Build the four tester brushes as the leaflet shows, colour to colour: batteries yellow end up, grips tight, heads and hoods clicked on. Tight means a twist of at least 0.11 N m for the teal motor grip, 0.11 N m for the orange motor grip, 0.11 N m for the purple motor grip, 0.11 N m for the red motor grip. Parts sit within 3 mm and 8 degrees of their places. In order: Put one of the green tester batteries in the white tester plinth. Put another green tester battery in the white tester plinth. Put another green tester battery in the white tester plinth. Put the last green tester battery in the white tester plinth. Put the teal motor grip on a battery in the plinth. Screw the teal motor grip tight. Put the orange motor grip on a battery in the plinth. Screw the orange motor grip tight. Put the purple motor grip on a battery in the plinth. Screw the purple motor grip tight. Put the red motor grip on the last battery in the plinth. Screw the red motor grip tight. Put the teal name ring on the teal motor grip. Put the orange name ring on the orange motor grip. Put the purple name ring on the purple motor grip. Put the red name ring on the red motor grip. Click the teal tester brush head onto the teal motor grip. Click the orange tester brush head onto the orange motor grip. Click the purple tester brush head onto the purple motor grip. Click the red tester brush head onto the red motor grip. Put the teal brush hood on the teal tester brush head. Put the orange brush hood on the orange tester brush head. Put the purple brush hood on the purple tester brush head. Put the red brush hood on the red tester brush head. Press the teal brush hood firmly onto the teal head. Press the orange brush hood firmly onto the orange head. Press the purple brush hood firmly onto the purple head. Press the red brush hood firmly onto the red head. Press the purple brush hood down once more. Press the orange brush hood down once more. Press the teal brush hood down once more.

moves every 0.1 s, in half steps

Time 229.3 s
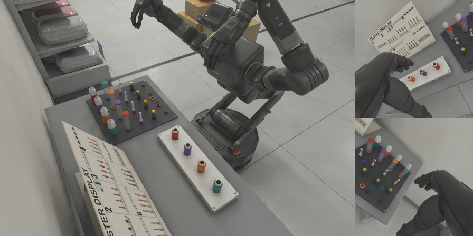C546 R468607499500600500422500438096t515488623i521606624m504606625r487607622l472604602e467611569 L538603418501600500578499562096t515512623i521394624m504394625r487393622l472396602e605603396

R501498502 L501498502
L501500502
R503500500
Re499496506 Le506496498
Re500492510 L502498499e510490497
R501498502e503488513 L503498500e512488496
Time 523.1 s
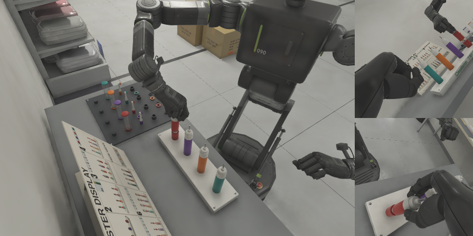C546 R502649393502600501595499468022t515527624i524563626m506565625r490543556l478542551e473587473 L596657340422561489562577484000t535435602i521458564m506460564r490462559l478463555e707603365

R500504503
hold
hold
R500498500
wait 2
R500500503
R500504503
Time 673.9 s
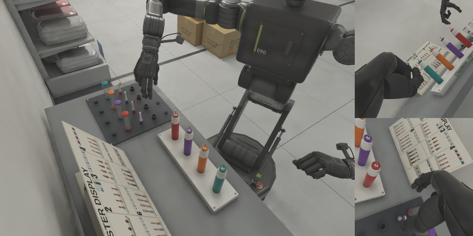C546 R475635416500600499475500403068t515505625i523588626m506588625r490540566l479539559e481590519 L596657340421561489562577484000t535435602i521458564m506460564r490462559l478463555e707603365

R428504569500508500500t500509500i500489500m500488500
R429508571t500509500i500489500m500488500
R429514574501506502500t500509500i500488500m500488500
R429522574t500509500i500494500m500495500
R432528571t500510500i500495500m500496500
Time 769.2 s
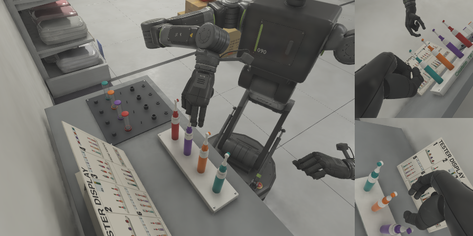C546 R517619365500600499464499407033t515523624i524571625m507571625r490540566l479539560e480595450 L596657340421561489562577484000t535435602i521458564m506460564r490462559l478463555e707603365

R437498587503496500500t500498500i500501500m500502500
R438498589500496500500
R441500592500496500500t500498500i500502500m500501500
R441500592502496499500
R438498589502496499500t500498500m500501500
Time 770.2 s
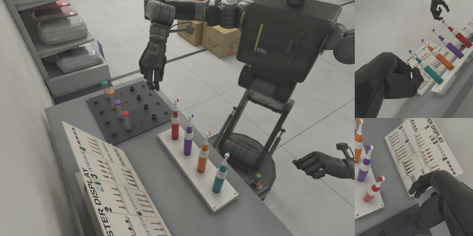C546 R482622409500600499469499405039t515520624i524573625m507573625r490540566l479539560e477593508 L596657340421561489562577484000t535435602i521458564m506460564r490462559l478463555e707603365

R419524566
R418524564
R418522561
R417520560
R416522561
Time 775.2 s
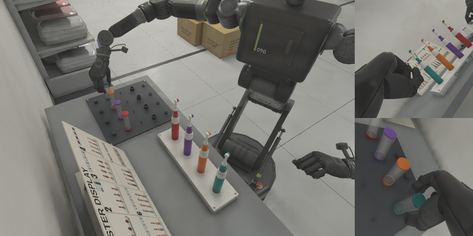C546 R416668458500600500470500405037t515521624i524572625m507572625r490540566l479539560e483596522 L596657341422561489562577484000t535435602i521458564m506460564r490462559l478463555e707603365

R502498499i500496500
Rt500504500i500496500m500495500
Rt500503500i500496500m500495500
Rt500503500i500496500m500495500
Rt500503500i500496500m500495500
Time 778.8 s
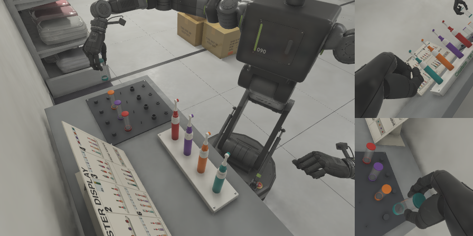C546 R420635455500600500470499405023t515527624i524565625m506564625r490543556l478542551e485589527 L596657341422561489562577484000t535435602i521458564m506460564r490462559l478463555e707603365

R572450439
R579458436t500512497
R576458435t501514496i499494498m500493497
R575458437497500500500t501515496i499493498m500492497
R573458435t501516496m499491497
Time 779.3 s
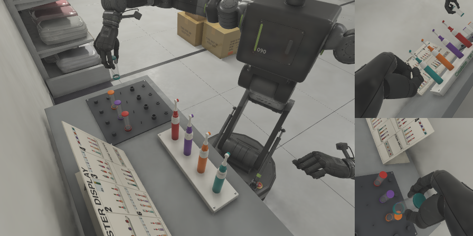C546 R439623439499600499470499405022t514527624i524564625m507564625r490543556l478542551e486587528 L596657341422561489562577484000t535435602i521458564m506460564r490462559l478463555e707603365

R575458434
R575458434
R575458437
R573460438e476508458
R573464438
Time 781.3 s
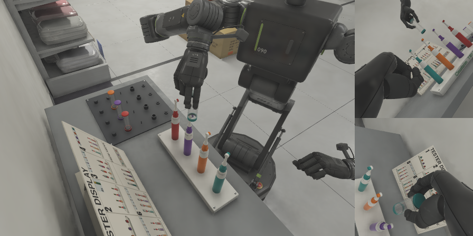C546 R514605363499600498470498405022t514527624i523564625m506564625r490543556l478542551e482590446 L596657340422561489562577485000t535435602i521458564m506460564r490462559l478463555e706603365

R566498426t500512497
R562498431t500514496i499494498m500493497
R558498438t501515496i499493498m500492497
R550498444t501513496i499494498
R542498450t501515496i499493498
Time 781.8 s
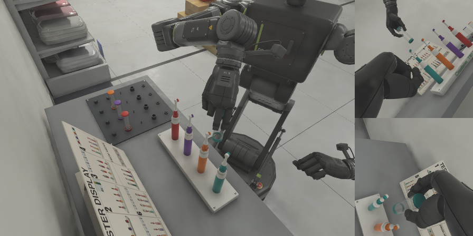C546 R531605344499600499470498405022t514527624i523564625m506564625r490543556l478542551e494587428 L596657340422561489562577485000t535435602i521458564m506460564r490462559l478463555e707603365

R536498458t501513497i499494498
R527506470t501510498i500496499m501494498
R519516482
R509520492
R502516499t500511497
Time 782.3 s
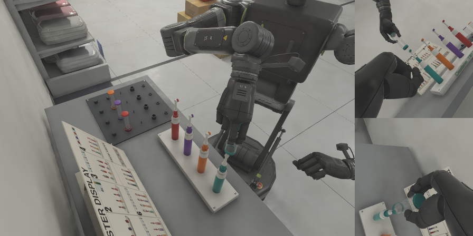C546 R537608336499600498470498405022t514527624i524564625m507564625r490543556l478542551e501587421 L596657340422561489562577485000t535435602i521458564m506460564r490462559l478463555e706603365

hold
R498502504
hold
R500498503
hold
Rt502511497m499494497
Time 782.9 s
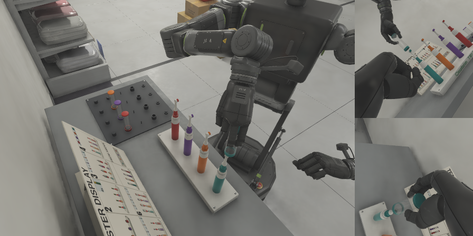C546 R537609336499600498470498405022t514527624i524564625m507564626r490543556l478542551e501588422 L596657340422561489562577485000t535435602i521458564m506460564r490462559l478463555e706603365

R498496504
R498496507
hold
hold
hold
R501502502
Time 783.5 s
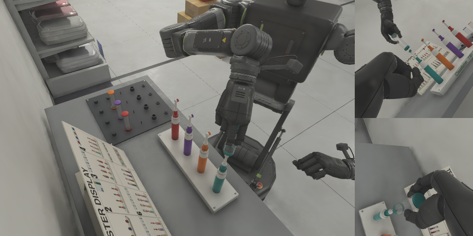C546 R537609337499600498470498405022t515527624i524564625m506564625r490543556l478542551e500588422 L596657340422561489562577485000t535435602i521458564m506460564r490462559l478463555e706603365

R501506502
R500510503
R500512503e497502503
R500516503
R498518504
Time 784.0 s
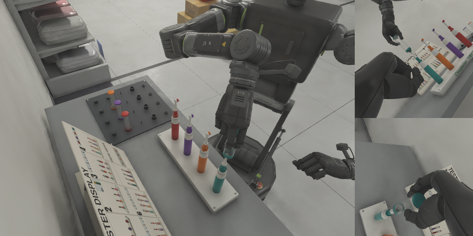C546 R537612337499600498470498405022t515527624i524564625m506564625r490543556l478542551e500589422 L596657340422561489562577485000t535435602i521458564m506460564r490462559l478463555e706603365

R498520504
R498520501
R498522501t500511498i499495498
R497524503499500498500
R497524503
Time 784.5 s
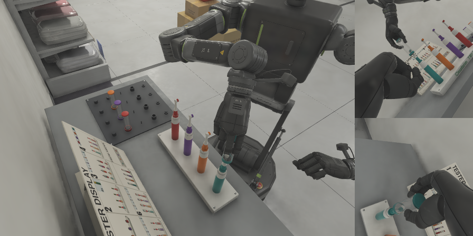C546 R537618337499600498470498405022t515527624i524564625m506564625r490543556l478542551e499593423 L596657340422561489562577485000t535435602i521458564m506460564r490462559l478463555e707603365

R497524503
R500522503
R500520503
R500518503502500499500
R498516504
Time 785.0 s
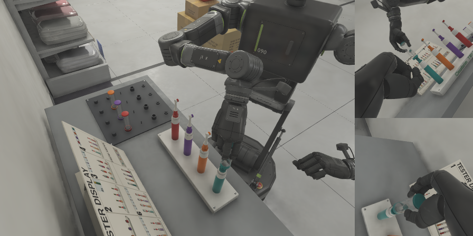C546 R537625337500600498470498405022t515527624i524564625m506564625r490543556l478542551e499597424 L596657340422561489562577485000t535435602i521458564m506460564r490462559l478463555e707603365

R497514503
R497512503
R500508503
R500504503
hold
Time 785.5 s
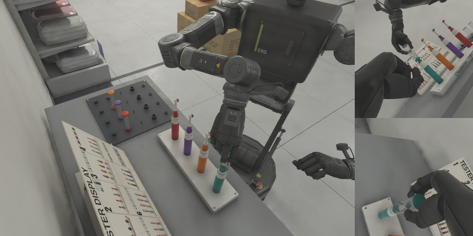C546 R537628337500600498470498405022t515527624i524564625m506564625r490543556l478542551e499599424 L596657340422561489562577485000t535435602i521458564m506460564r490462559l478463555e707603365

hold
R500498503
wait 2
R498500501
R500500500503500500500
R500502500504500502500
R500500500504500502500
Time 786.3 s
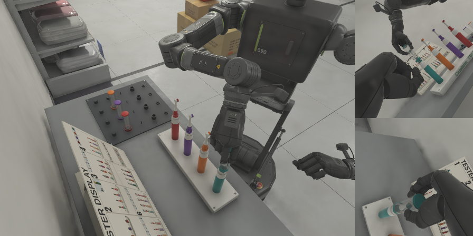C546 R537628336499600500470500405022t515527624i524564625m506564625r490543556l478542551e499599424 L596657340422561489562577485000t535435602i521458564m506460564r490462559l478463555e707603365

hold
R498498501
hold
hold
R500500503
hold
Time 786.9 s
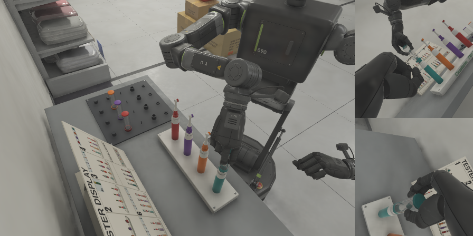C546 R536629336499600501470501405022t515527624i524564625m506564625r490543556l478542551e500599423 L596657340422561489562577485000t535435602i521458564m506460564r490462559l478463555e707603365

R498500504
R498500504
hold
hold
hold
R498500501
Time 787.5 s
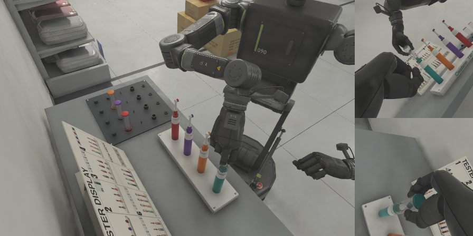C546 R536629336499600501470501405022t515527624i524564625m506564625r490543556l478542551e500599423 L596657340422561489562577485000t535435602i521458564m506460564r490462559l478463555e707603365

R498502504
R498504504
R498504504
R500504503
R501502502
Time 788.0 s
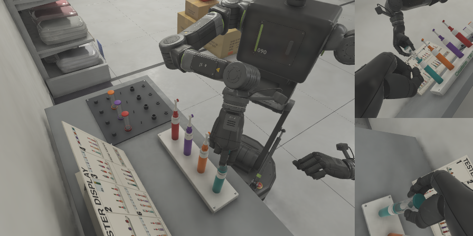C546 R536631336499600501470501405022t515527624i524564625m506564625r490543556l478542551e499600424 L596657340422561489562577485000t535435602i521458564m506460564r490462559l478463555e707603365

hold
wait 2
R500500503
R500502503
R498502504
R497502503
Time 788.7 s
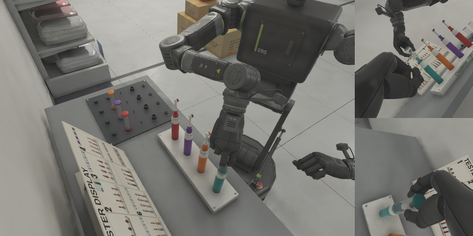C546 R536632336499600501470501405022t515527624i524564625m506564625r490543556l478542551e500600424 L596657340422561489562577485000t535435602i521458564m506460564r490462559l478463555e707603365

hold
R498500501
R501500502
R501502502t499512497m501495499
hold
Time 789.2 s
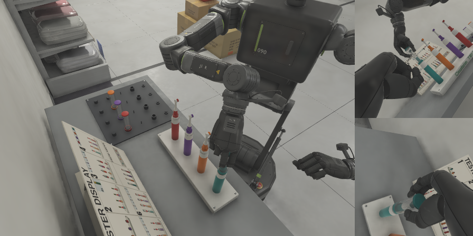C546 R536632336499600501470501405022t514527624i524564625m506564625r490543556l478542551e500601424 L596657340422561489562577485000t535435602i521458564m506460564r490462559l478463555e707603365

hold
hold
R500500503t502514496i498494499m499492497
R498500504t503515496
R498502504
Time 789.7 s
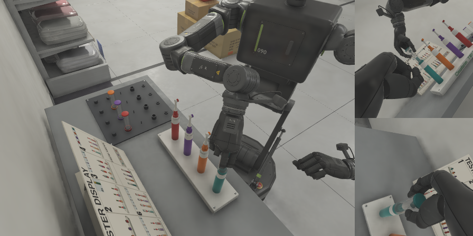C546 R536633336499600501470501405022t514527624i523564625m506564626r490543556l478542551e500601424 L596657340422561489562577485000t535435602i521458564m506460564r490462559l478463555e707603365

Ri499493498
R500502503e500494500
R500502503
R500504503
R500506503
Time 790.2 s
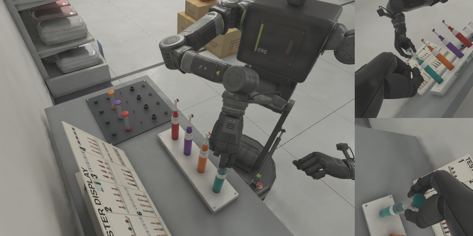C546 R536634336499600501470501405022t514527624i524564625m506564625r490543556l478542551e499600424 L596657340421561489562577484000t535435602i521458564m506460564r490462559l478463555e706603365

Rt501517495i499492498m500491497
R500506503t502520494i498491497m500490496
Rt502522493i498490497m500489496
hold
hold
R500508503t502524492i499489497m499488495
hold
R498510504
R498512504i498489496
hold
R500514503
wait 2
R500512503
R498510501t503521493i498491497m500490496
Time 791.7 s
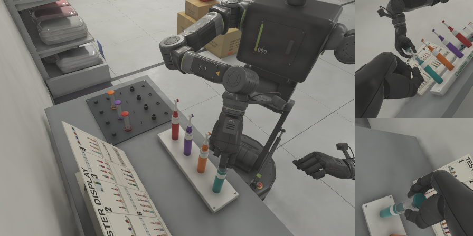C546 R536634336499600500470500405021t514528624i524563625m506564625r490543556l478542551e499601424 L596657340421561489562577484000t535435602i521458564m506460564r490462559l478463555e706603365

R497508503t502519494i498492498
R498504504m500491497
R498502504t502518495i499492498
R497500503t502517495m500491497
R497498503
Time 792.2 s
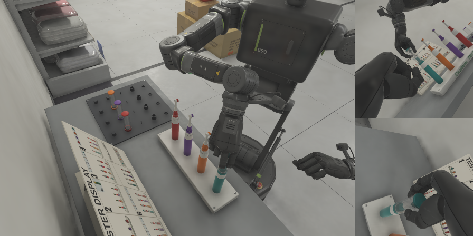C546 R536634336499600501470500405022t515527624i524564625m506564625r490543556l478542551e499601424 L596657340421561489562577485000t535435602i521458564m506460564r490462559l478463555e706603365

R497496503i498492498
R497494503
Rt501511498i499495499m500494498
Rt501512497i499494498
Rt501514496i499493498m500493497
Rt501516496m500492497
Ri498492498
hold
R500494503t501516495
R498492501
hold
R500492503
hold
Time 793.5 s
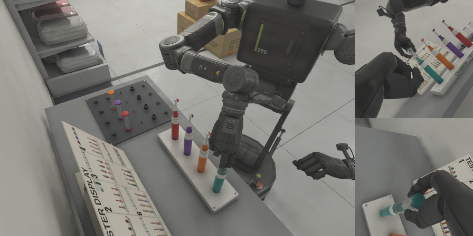C546 R536633336499600501470501405022t515527624i523564625m507564625r490543556l478542551e499601424 L596657340422561489562577485000t535435602i521458564m506460564r490462559l478463555e706603365

hold
Rt501512497i499494498m499494498
Rt500504499i500498499m500498499
Rt500499500i500501500m500501500
R500498503t500499500i500501500m501501500
